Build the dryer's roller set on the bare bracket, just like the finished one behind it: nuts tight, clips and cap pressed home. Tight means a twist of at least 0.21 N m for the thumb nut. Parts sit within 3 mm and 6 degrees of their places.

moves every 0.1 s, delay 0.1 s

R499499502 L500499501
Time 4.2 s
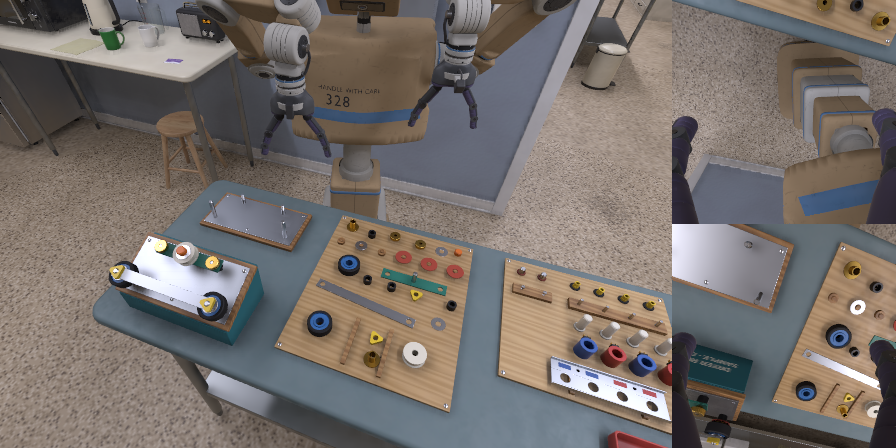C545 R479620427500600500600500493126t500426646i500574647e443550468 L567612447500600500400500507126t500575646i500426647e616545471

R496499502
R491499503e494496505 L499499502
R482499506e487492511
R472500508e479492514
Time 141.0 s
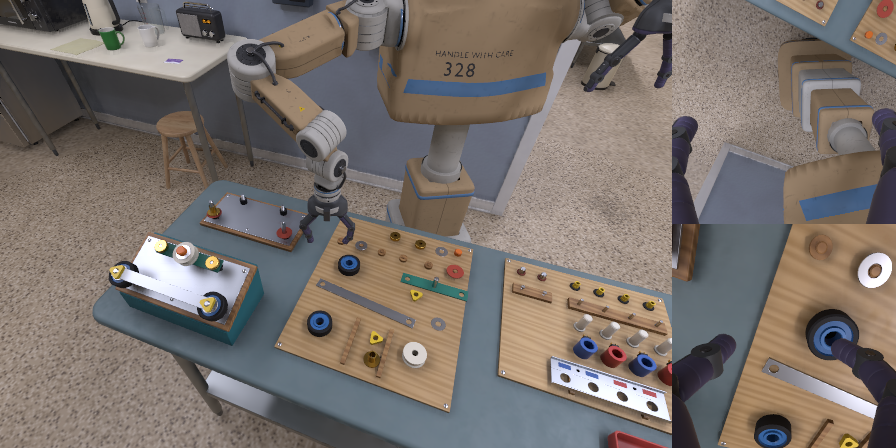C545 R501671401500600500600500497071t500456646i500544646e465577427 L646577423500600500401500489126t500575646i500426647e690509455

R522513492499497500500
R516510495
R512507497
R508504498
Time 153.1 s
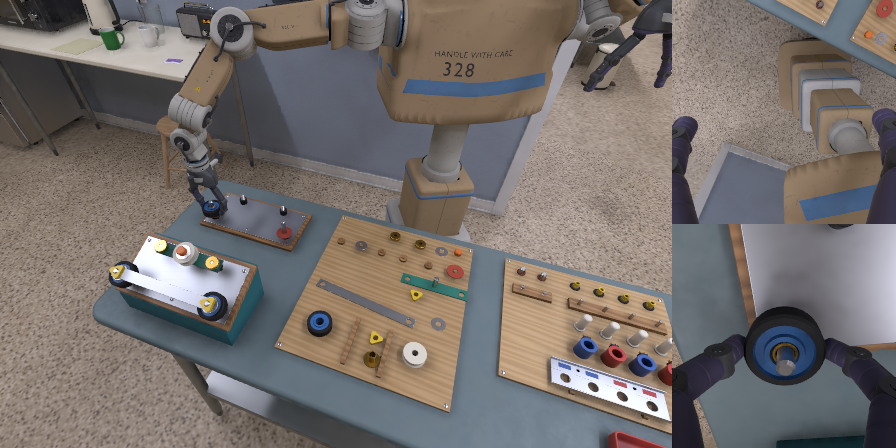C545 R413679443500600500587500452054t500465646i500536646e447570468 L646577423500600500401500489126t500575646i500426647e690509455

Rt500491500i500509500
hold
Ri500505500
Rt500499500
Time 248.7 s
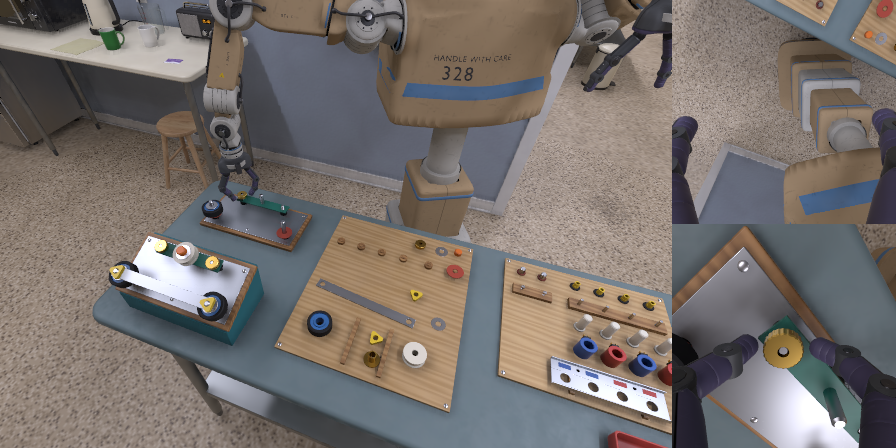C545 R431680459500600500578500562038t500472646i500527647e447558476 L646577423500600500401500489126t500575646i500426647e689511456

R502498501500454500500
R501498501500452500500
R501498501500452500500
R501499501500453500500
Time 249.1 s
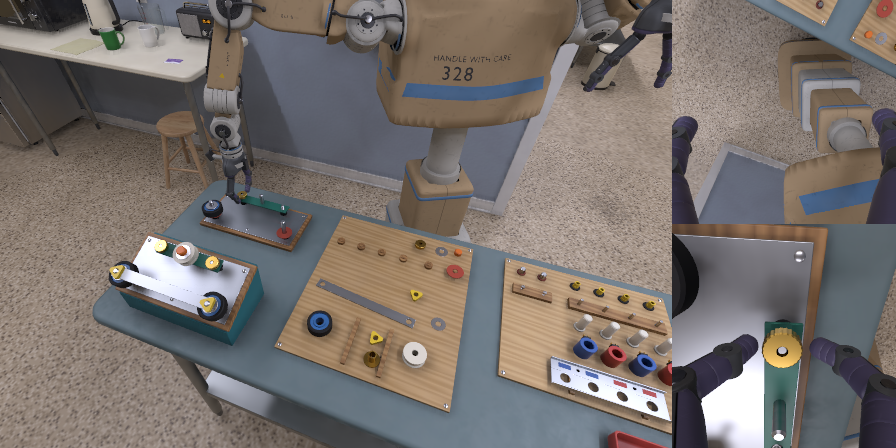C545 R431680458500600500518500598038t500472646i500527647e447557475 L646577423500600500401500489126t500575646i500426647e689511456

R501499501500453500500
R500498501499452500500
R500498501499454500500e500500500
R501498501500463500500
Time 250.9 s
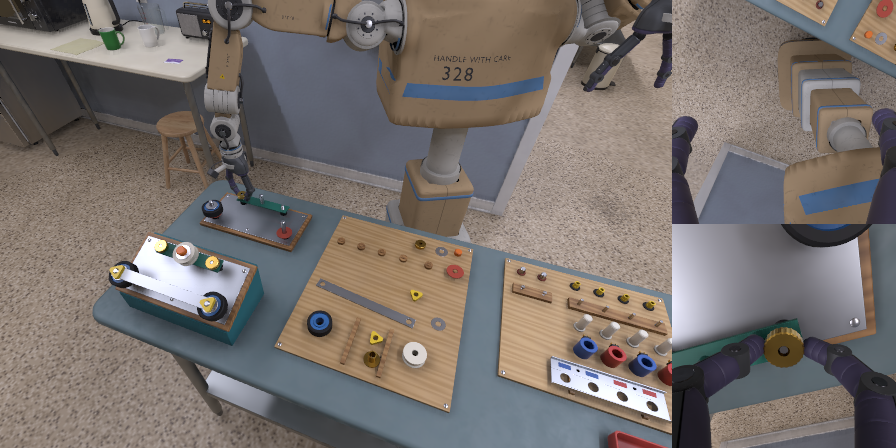C545 R432680458500600500423500564024t500479646i500520646e447557473 L646577423500600500401500489126t500575646i500426647e689511456

Rt500510497i500486495
hold
Rt500509497
hold
R501498501500501501500
R501498501500510501500
R501498501500521500500
R501498501499533500500
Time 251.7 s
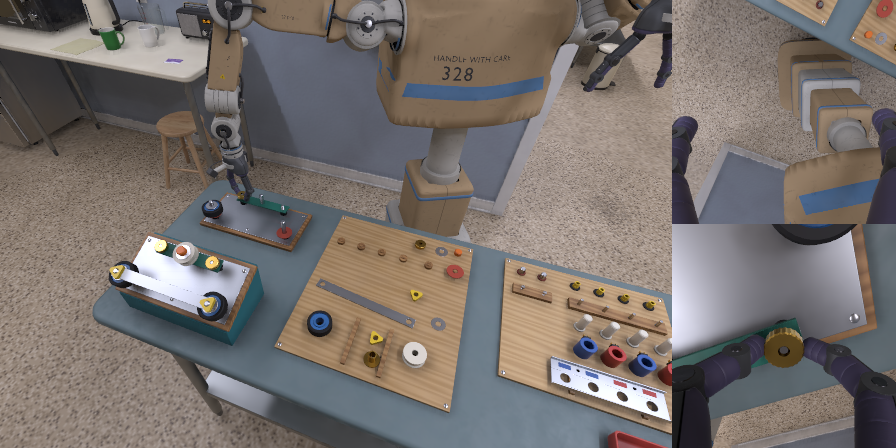C545 R432680458500600500440500580024t500479646i500520646e447557473 L646577423500600500401500489126t500575646i500426647e689511456

R501498501499542500500
R501498501500546500500
R501498501500547500500
R501498501500547500500
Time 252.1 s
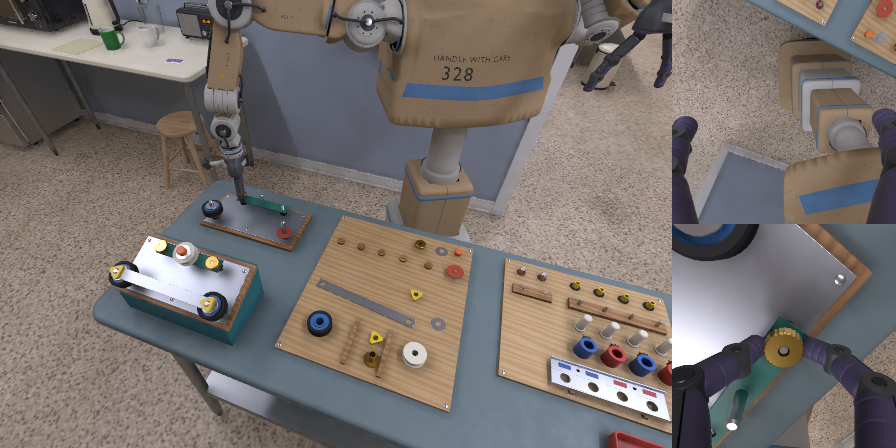C545 R432680458500600500495500600024t500479646i500520646e447557474 L646577423500600500401500489126t500575646i500426647e689511456

R501498501500548500500
R501498502500547500500e500503506
R500498502500548500500
R501498502500548500500
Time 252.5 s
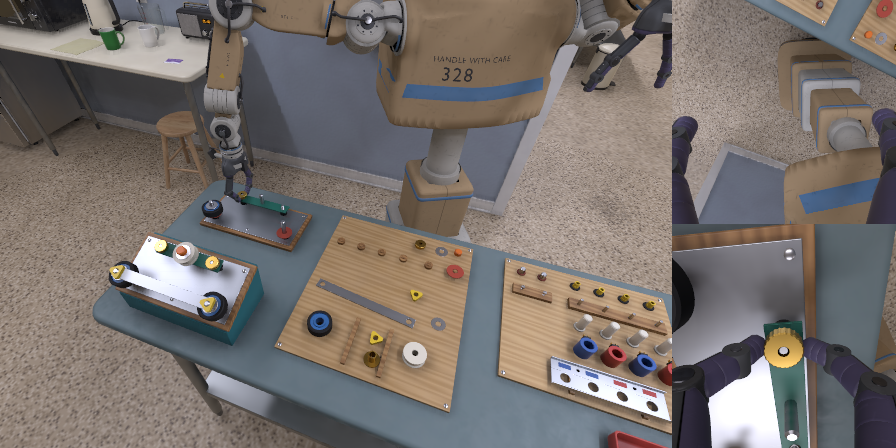C545 R431680458500600500570500572024t500479646i500520646e447558476 L646577423500600500401500489126t500575646i500426647e689511457

R501498502500548500500
R501498501500548500500
R501498500500547500500
R501498501500547500500
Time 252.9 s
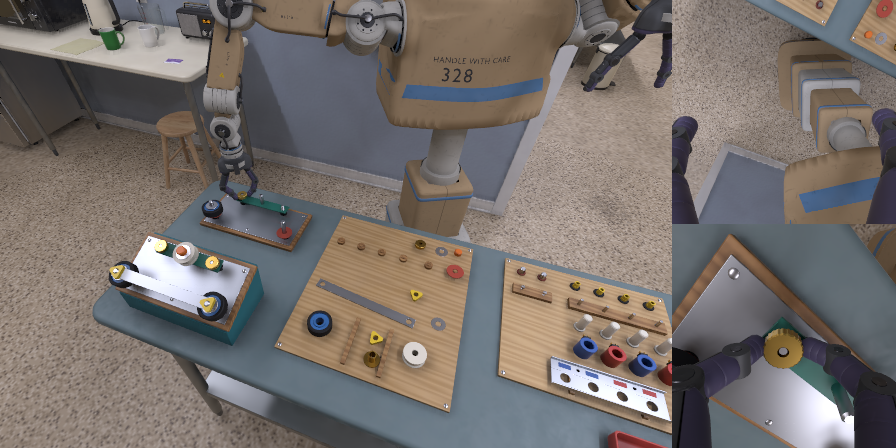C545 R432680459500600500600500507024t500479646i500519646e447558478 L646577423500600500401500489126t500575646i500426647e689511457

R501498501500547501500e499504506
R500498501500547501500
R500499501499548500500
R500499501499547500500
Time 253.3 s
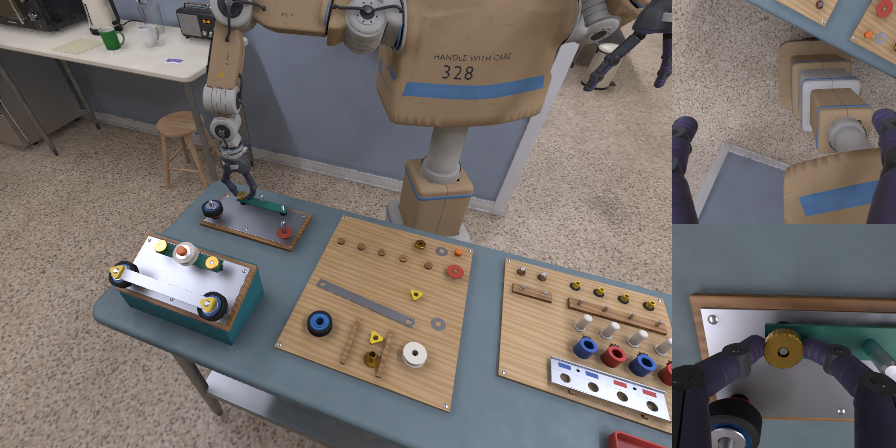C545 R432680459499600500584500446024t500479646i500519646e447559480 L646577423500600500401500489126t500575646i500426647e690510456

R500499501500547500500
R500499501500547500500
R501499501500548500500e500505506
R501499502500547500500
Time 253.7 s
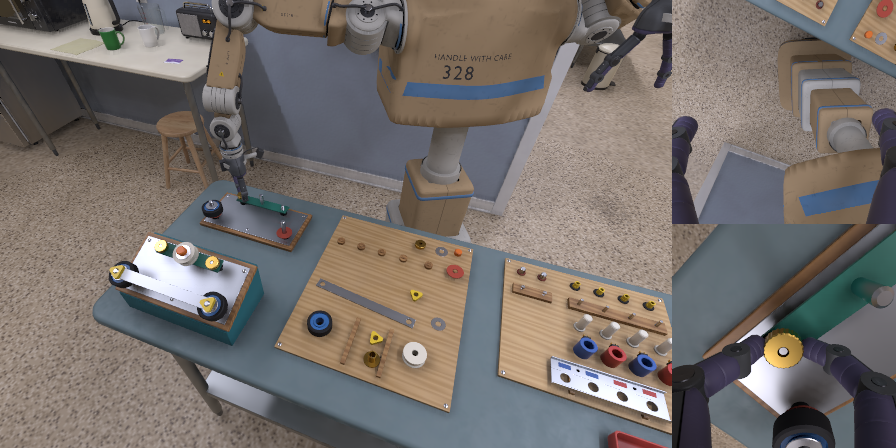C545 R432680459500600500519500402024t500479646i500519646e447561482 L646577423500600500401500489126t500575646i500426647e689510456

R501499502500547500500
R500499502500547500500
R501499502500547500500
R501498502500547500500e501506507
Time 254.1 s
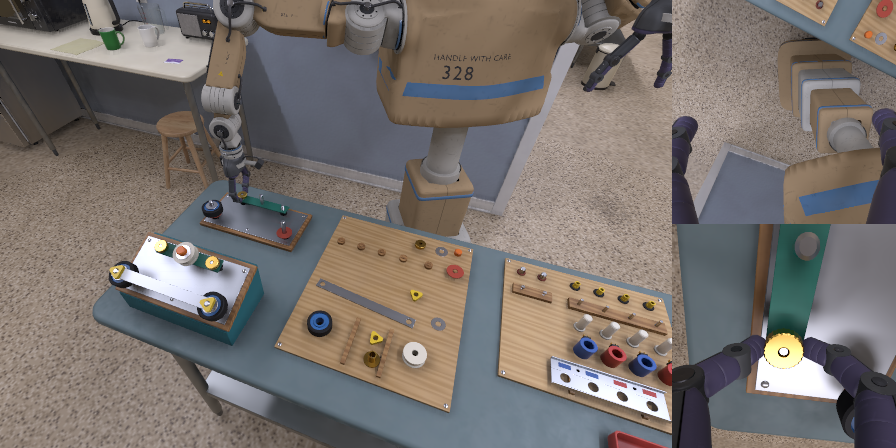C545 R432680458500600500458500409024t500479646i500520646e447562484 L646577423500600500401500489126t500575646i500426647e690510456

R501498502500546500500
R501498502500537500500
R501499502500527500500
R501499502500515500500
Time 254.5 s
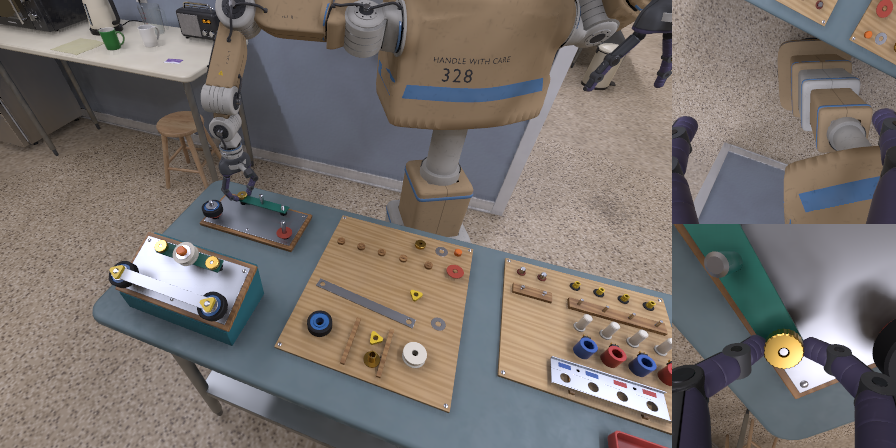C545 R432680458500600500415500448025t500479646i500521647e447564487 L646577423500600500401500489126t500575646i500426647e689511457

R501498501500500500500
hold
hold
hold
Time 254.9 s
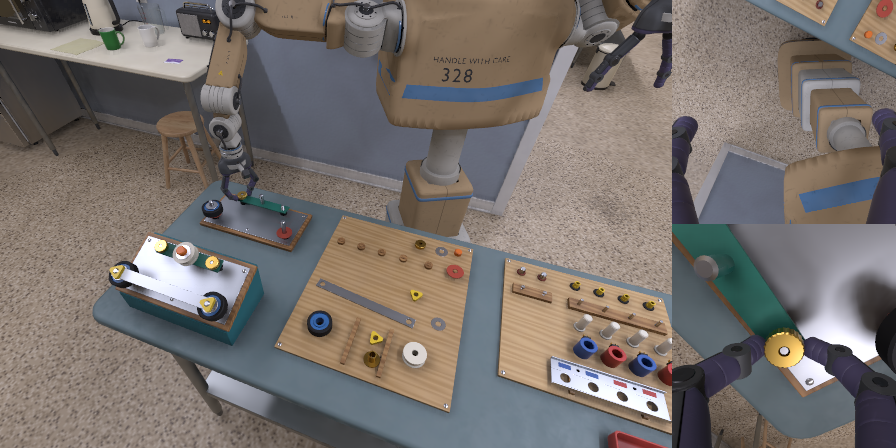C545 R432680458500600500416500446025t500479646i500521647e447564487 L646577423500600500401500489126t500575646i500426647e689511457

hold
Ri500486495
Rt500504499i500493498
Rt500499500i500501500
Rt500497500i500503500
Rt500495500i500505500
Rt500494500i500505500
Rt500496500
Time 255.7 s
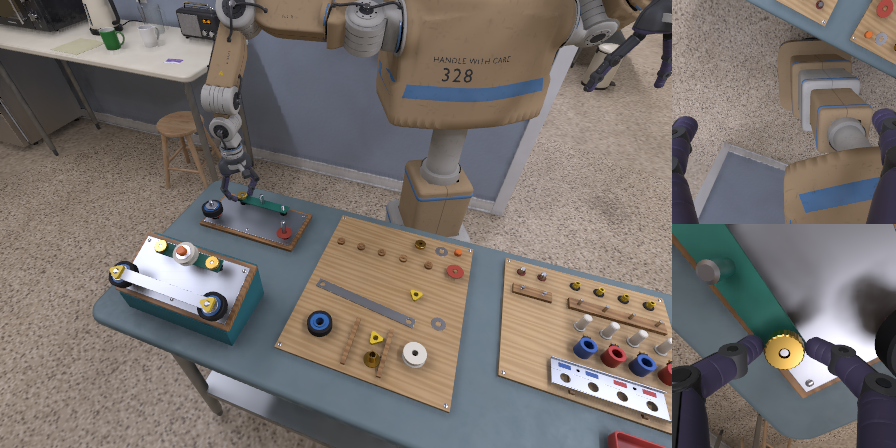C545 R432680458500600500416500446036t500474646i500526647e447564487 L646577423500600500401500489126t500575646i500426647e689511457

hold
hold
R501499501500494500500
R501499501500483500500
R501498501500470500500
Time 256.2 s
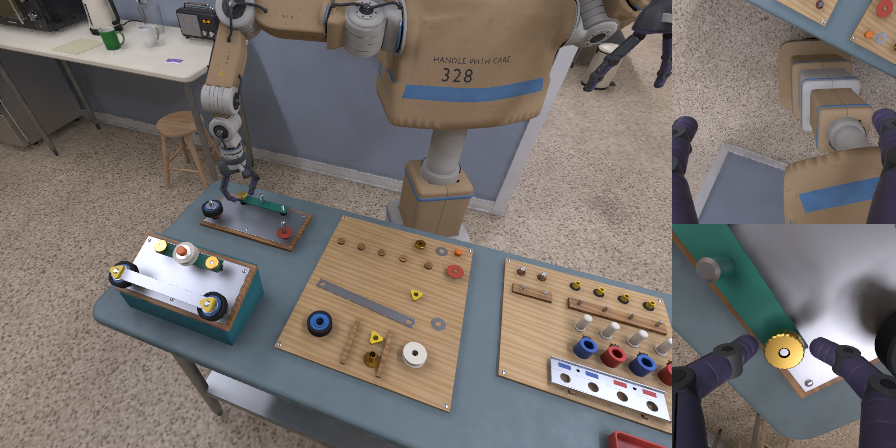C545 R432680458500600500420500440038t500473646i500527647e447564486 L646577423500600500401500489126t500575646i500426647e689511457

R501498501500459500500
R501498501500454500500
R501498501499451500500
R501499502499451500500
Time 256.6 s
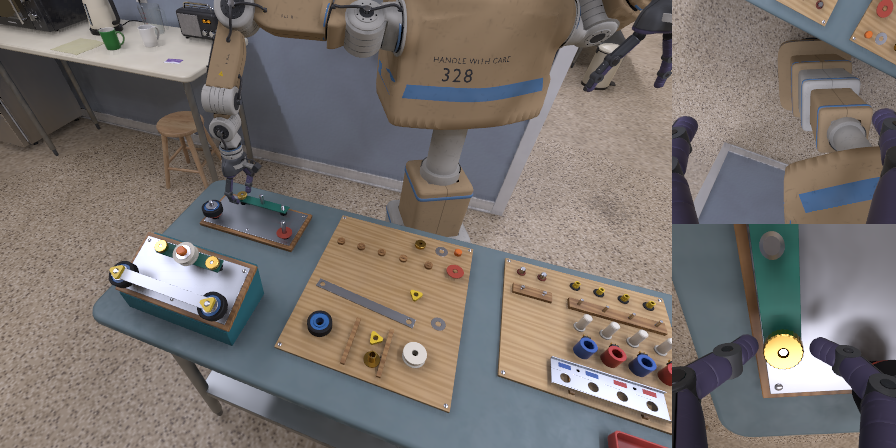C545 R432680458500600500471500404038t500473646i500527647e447561483 L646577423500600500401500489126t500575646i500426647e689511457

R500499501500452501500e500499496
R500498501500452501500
R501497501500451500500
R502498501500450500500
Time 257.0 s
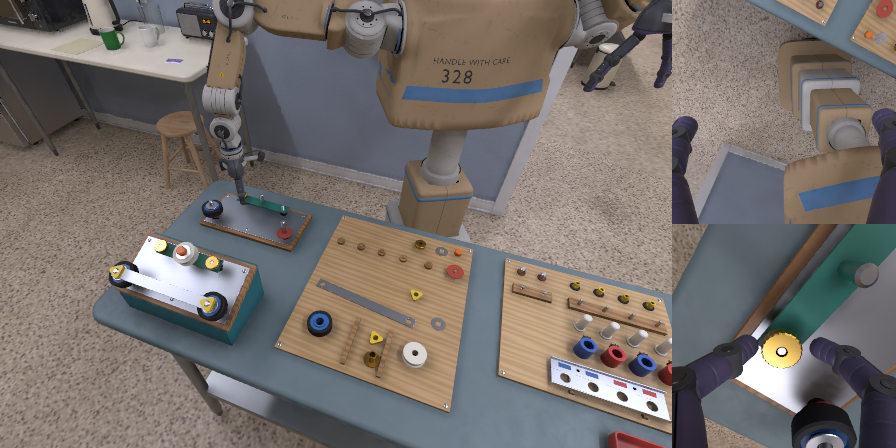C545 R432680458500600500551500414038t500473646i500528647e447560481 L646577423500600500401500489126t500575646i500426647e689511457

R502499501500450500500
R503499505501452500500i500497499
R505499509502451500500i500496499
R506499514503456500500
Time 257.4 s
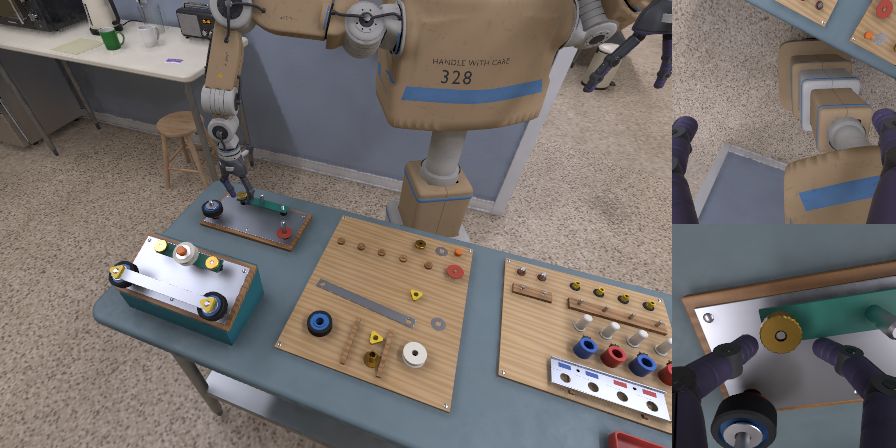C545 R430680454499600497596500471038t500473646i500528647e447559478 L645577422500600500401500489126t500575646i500426647e689511458

R506499519504466500500i500498499e499501499
R504500523504478500500
Ri500502500
R500500499501498500500
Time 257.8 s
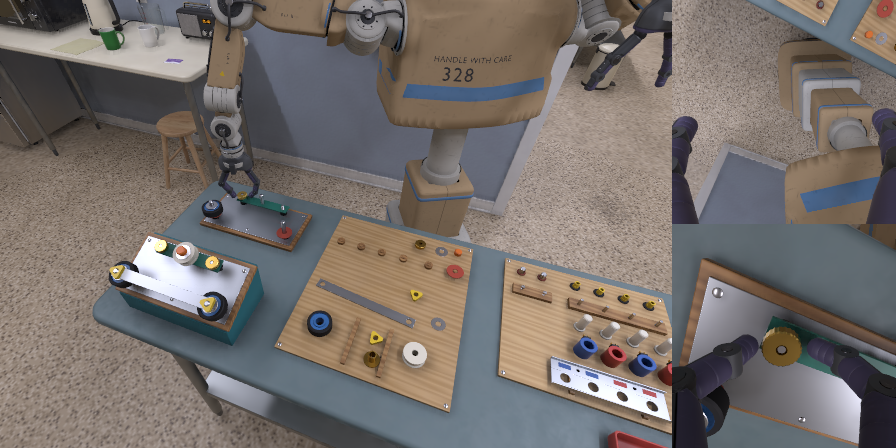C545 R432680460500600499600500504036t500473646i500525646e447559479 L646577424500600500401500489126t500575646i500426647e690511457

R500499497i500502501
hold
hold
Rt500504500i500497501
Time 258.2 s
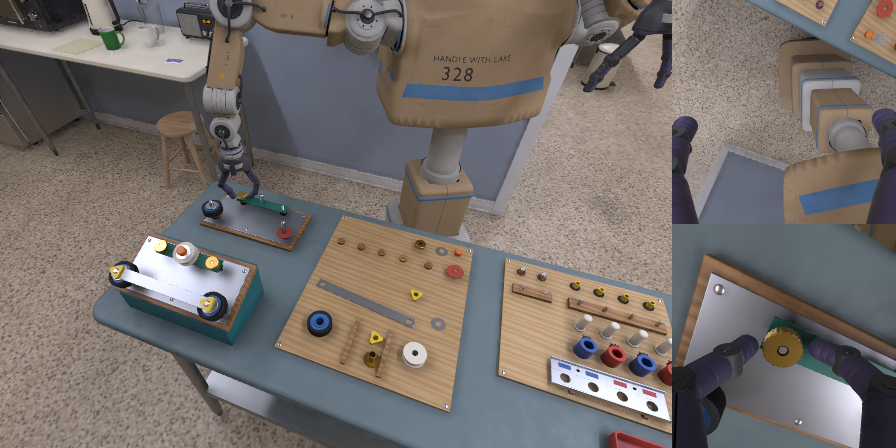C545 R432680458500600500600500505036t500473646i500526646e447559479 L646577423500600500401500489126t500575646i500426647e689511456

Ri500496501
Rt500504500
Rt500504500i500495500
Rt500499500i500495500
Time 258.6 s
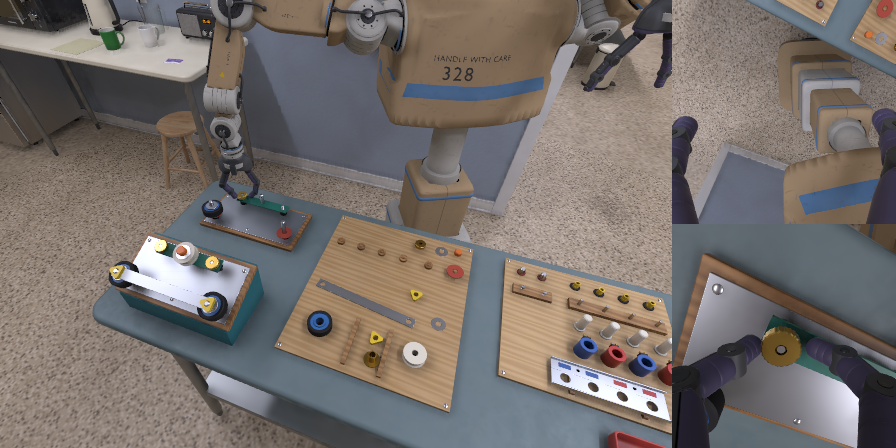C545 R432680458500600500600500505031t500476646i500524647e447559478 L646577423500600500401500489126t500575646i500426647e689511456

Rt500499500i500495500
Ri500495500
Ri500495500
Ri500495500
Rt500501500i500498500
Rt500512496i500484494
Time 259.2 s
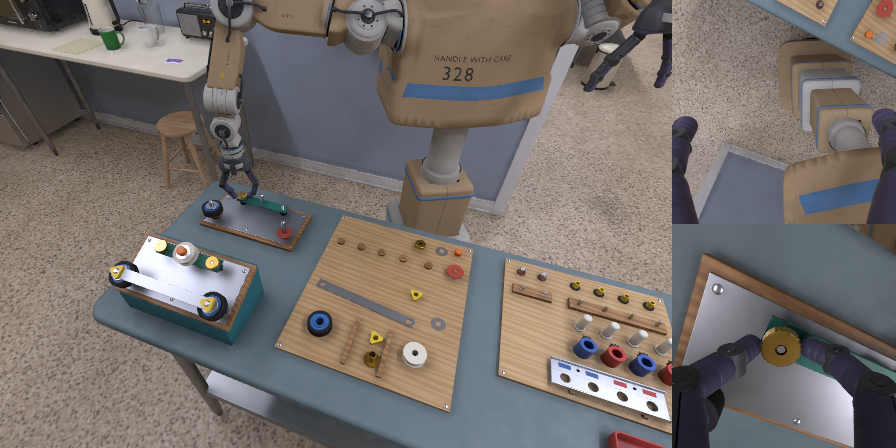C545 R432680458500600500600500505024t500477645i500518646e447559478 L646577423500600500401500489126t500575646i500426647e689511456

Rt500521492i500472486
Rt500525489i500465480
hold
Rt500524490i500465481
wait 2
R500498501500504500500
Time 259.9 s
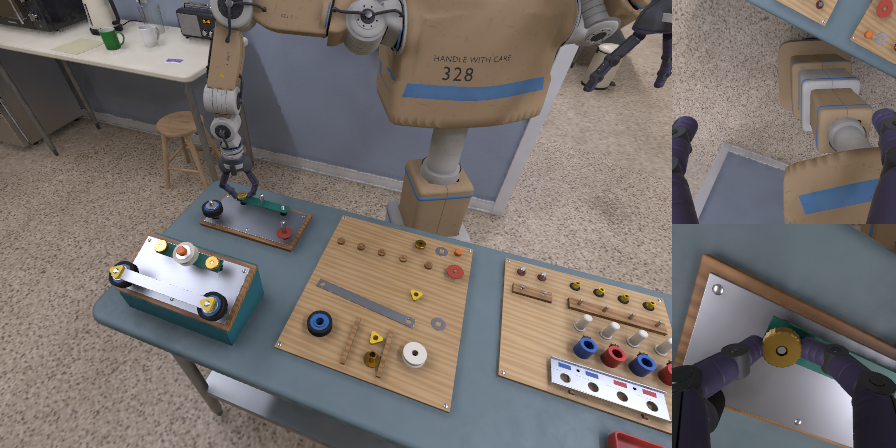C545 R432680458500600500600500504022t500479645i500517646e447559478 L646577423500600500401500489126t500575646i500426647e689511456

R500498501500507500500
R500499502500509500500
R500499502500509501500
R501499502500509501500
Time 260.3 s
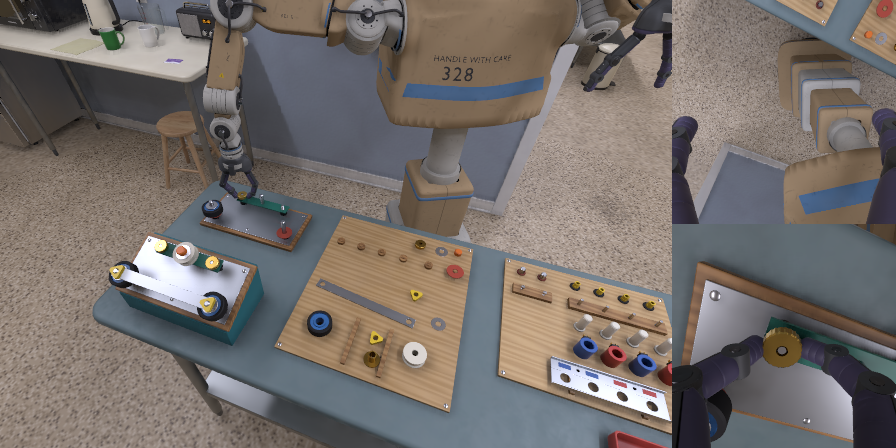C545 R432680458500600500600500493022t500479645i500517646e447559479 L646577423500600500401500489126t500575646i500426647e689511456

R500498502500510500500
R500498502500510500500
R500499502500509500500
R500499502500509500500
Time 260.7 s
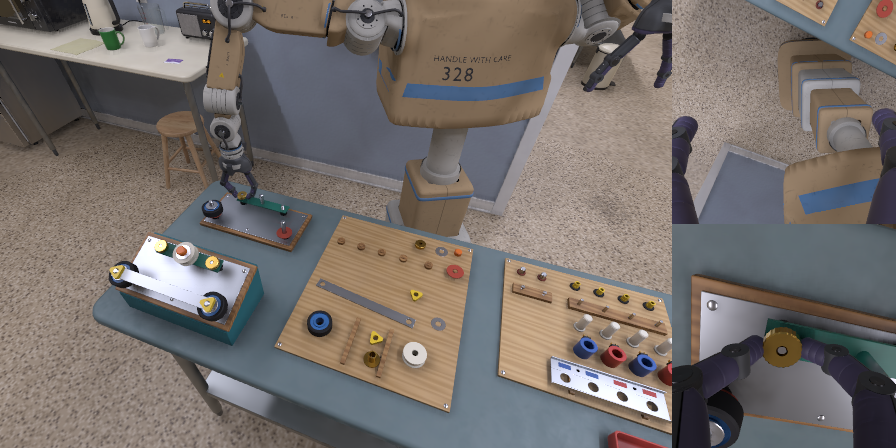C545 R432680458500600500597500477022t500479645i500517646e447559479 L646577423500600500401500489126t500575646i500426647e689511456

R500498502500509501500
R500498502500509501500
R500499502500510500500
R500498502500510500500
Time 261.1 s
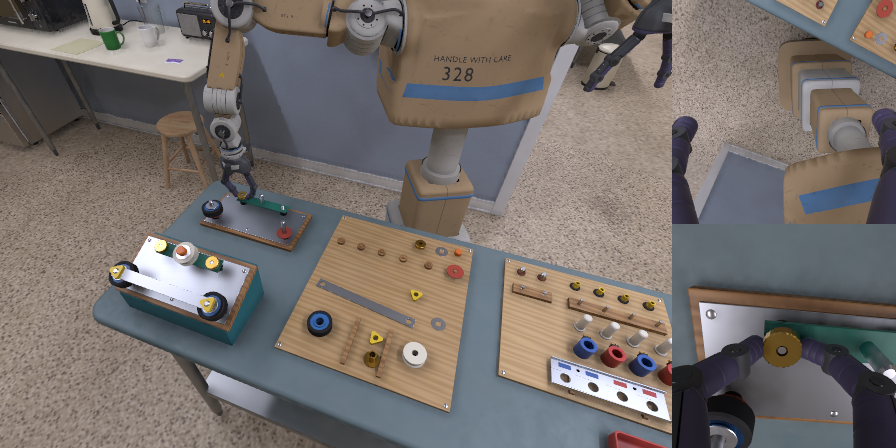C545 R432680458500600500594500465022t500479645i500517646e447559479 L646577423500600500401500489126t500575646i500426647e689511457

R500498502500509500500
R500498502500509500500
R500498502500509501500
R501498502500509501500
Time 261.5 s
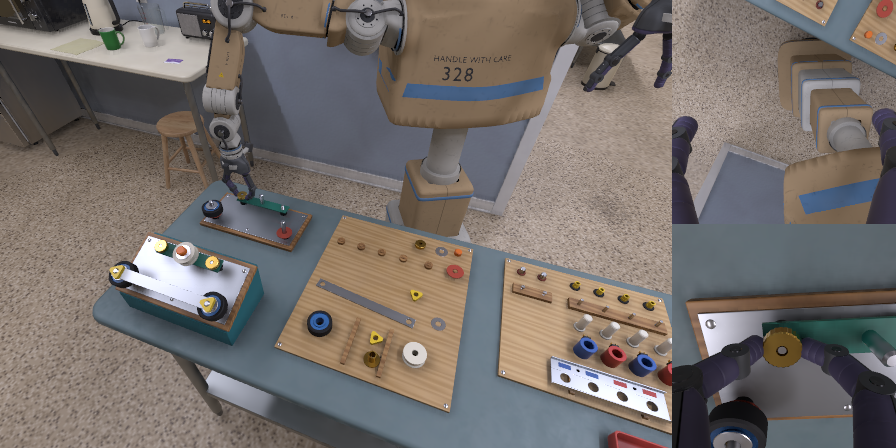C545 R432680458500600500588500453022t500479645i500518646e447559480 L646577423500600500401500489126t500575646i500426647e689511457

R501498502500510500500
R500498502500510500500
R500498502500509500500
R501498502500509500500
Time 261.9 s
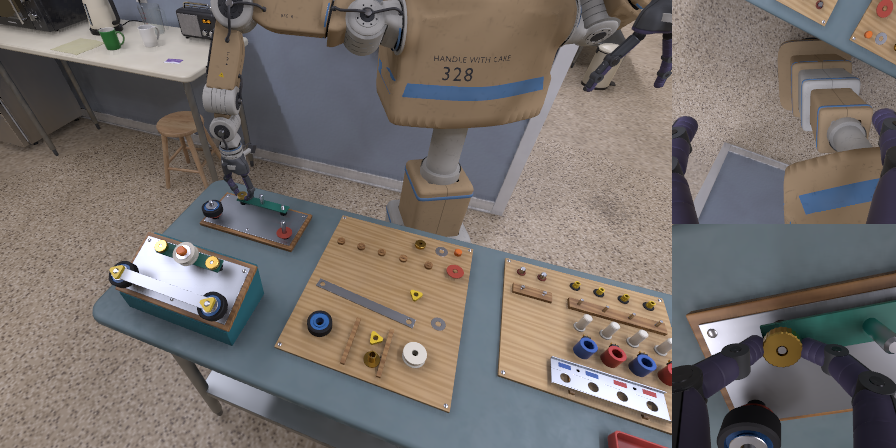C545 R432680458500600500580500441022t500479645i500518646e447560480 L646577423500600500401500489126t500575646i500426647e689511457

R501498502500509500500
R501499502500509501500
R501499502500509501500
R501499502500509500500
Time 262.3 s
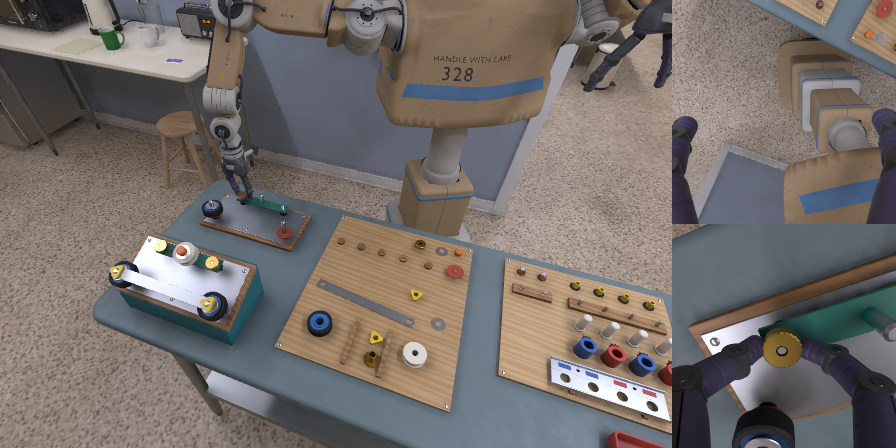C545 R432680458499600500570500429022t500479645i500517646e447560480 L646577423500600500401500489126t500575646i500426647e689511457

R501499502500509500500
R501498502500509500500
R501498502500509500500
R501499502500509500500
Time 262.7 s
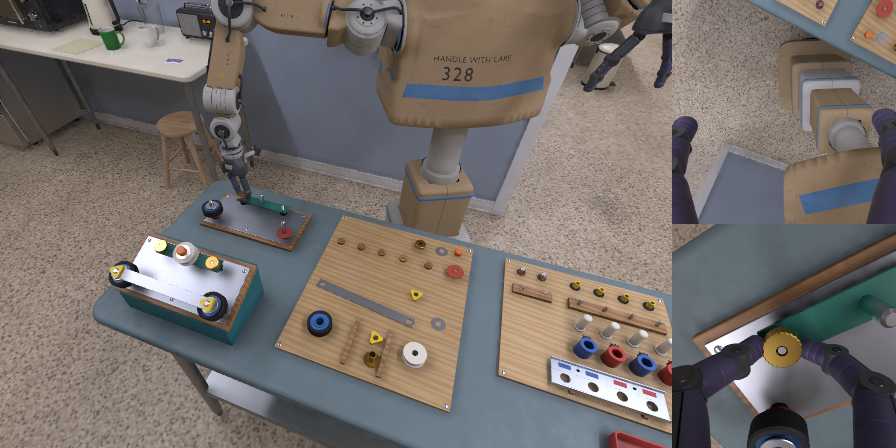C545 R432680458500600499560500420022t500479645i500518646e447560481 L646577423500600500401500489126t500575646i500426647e689511457

R501499502500510500500
R501498502500510500500
R501498502500509500500
R501498502500509500500e500503503
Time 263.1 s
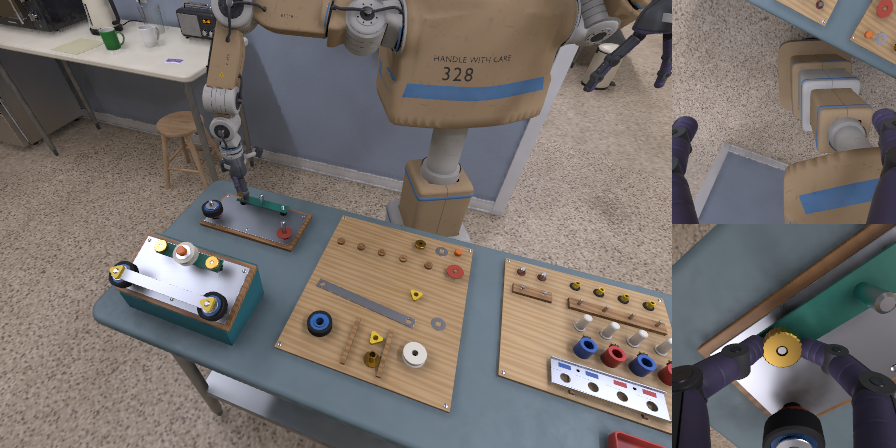C545 R432680458500600499549500413022t500479645i500518646e447560481 L646577423500600500401500489126t500575646i500426647e689511457

R501498502500509500500
R501498502500509500500
R501498502501509500500
R501498502501509500500
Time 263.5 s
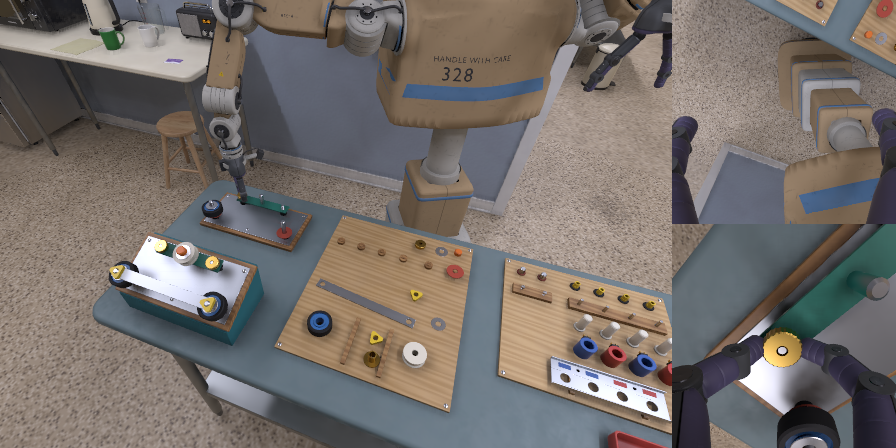C545 R432680458500600500535500406022t500479645i500518646e447561482 L646577423500600500401500489126t500575646i500426647e689511457

R501498502500509500500
R502498502500509500500
R502498502500509500500
R501498502500509500500
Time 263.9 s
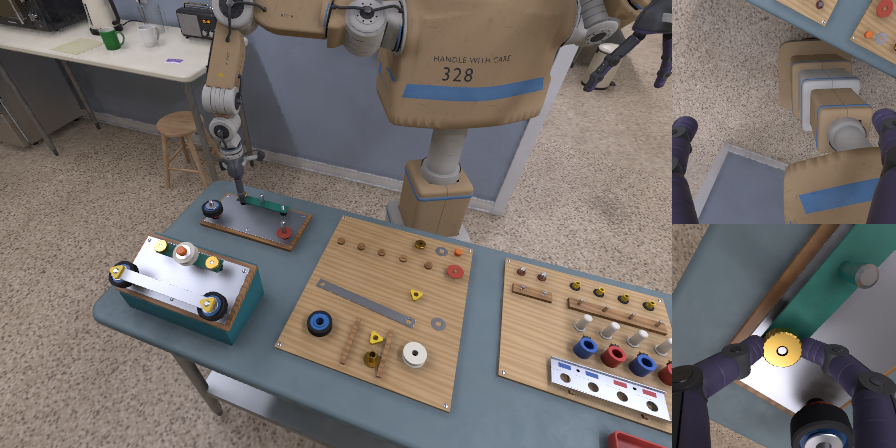C545 R432680458500600500522500402022t500479645i500518646e447561482 L646577423500600500401500489126t500575646i500426647e689511457

R501498502500509500500
R502498502500510500500
R502498502500509500500
R501498502500509500500
